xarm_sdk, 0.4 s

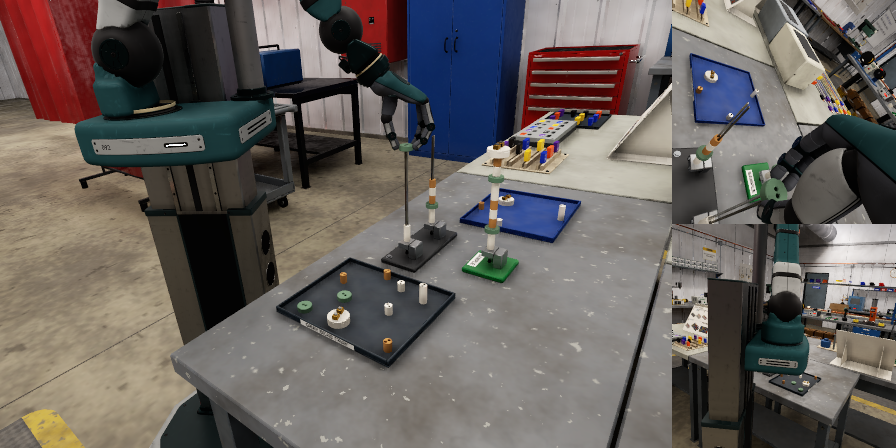R -24 483 260, 3 0 -100, -18 98 -1, 22, tips 16 27 124, 21 64 125, 4 64 126. Base. Camera 812 495 473, -89 -17 -42, -16 98 -8
arm.set_servo_cartesian([-23.5, 483.1, 259.6, -179.7, 1.8, -169.4])
arm.set_gripper_position(193)
arm.move_thumb(15.6, 27.2, 124.3)
arm.move_index(21.1, 64.1, 125.4)
arm.move_middle(3.9, 63.9, 125.6)
base.move(0.0, 0.0, 0.0)

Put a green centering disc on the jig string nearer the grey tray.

arm.set_servo_cartesian([-23.5, 483.3, 257.4, -179.7, 1.8, -169.4])
arm.set_gripper_position(59)
arm.move_thumb(14.7, 32.3, 123.3)
arm.move_index(20.9, 61.1, 124.7)
arm.move_middle(4.1, 61.5, 124.7)
